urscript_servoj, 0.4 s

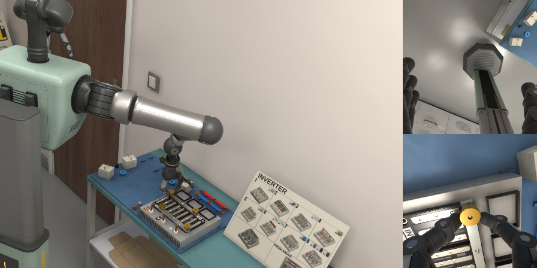R joints 65 76 -100 116 -58 -25 156, 366 -407 87, 8 -6 -99, 84 -53 10, 18, tips 0 -18 145, 23 92 137, 0 18 147, -23 92 137. L joints 150 37 -120 113 -84 46 -114, 437 209 547, 0 0 -100, 0 -100 0, 126, tips 0 76 145, 23 -74 147, 0 -74 147, -23 -74 147. Torso joints 923. Base. Camera -1083 -878 1239, 84 22 -49, 33 -93 14
servoj([1.1342, 1.3330, -1.7522, 2.0193, -1.0185, -0.4406, 2.7200]) # right
rq_move(218) # right
set_thumb([0.000, -0.018, 0.145]) # right
set_index([0.023, 0.092, 0.137]) # right
set_middle([0.000, 0.018, 0.147]) # right
set_ring([-0.023, 0.092, 0.137]) # right
servoj([2.6194, 0.6510, -2.0877, 1.9756, -1.4579, 0.7991, -1.9901]) # left
rq_move(0) # left
set_thumb([0.000, 0.076, 0.145]) # left
set_index([0.023, -0.074, 0.147]) # left
set_middle([0.000, -0.074, 0.147]) # left
set_ring([-0.023, -0.074, 0.147]) # left
set_torso([0.923])
set_base([0.000, 0.000, 0.0000])

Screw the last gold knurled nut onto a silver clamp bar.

servoj([1.1348, 1.3254, -1.7500, 2.0160, -1.0123, -0.4391, 2.7132]) # right
rq_move(219) # right
set_index([0.023, 0.093, 0.137]) # right
set_ring([-0.023, 0.093, 0.137]) # right
servoj([2.6192, 0.6498, -2.0866, 1.9751, -1.4577, 0.7997, -1.9890]) # left
set_base([0.000, 0.000, 0.0003])
